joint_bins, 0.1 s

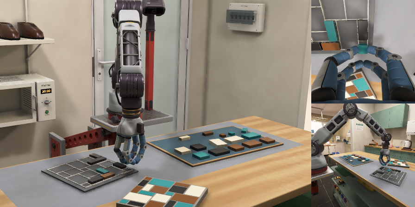R joints 31 42 88 0 50 -132, 819 -327 51, 0 0 -100, -19 98 0, 16, tips 18 -16 146, 18 16 146, -18 7 143, -18 -6 143. Torso joints 405. Camera 1945 -1087 570, -77 59 -23, 60 80 2

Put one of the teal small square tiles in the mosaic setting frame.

128 129 129 128 127 128 3 128 128 128 128 128 128 128 128 128 128 128 128 128
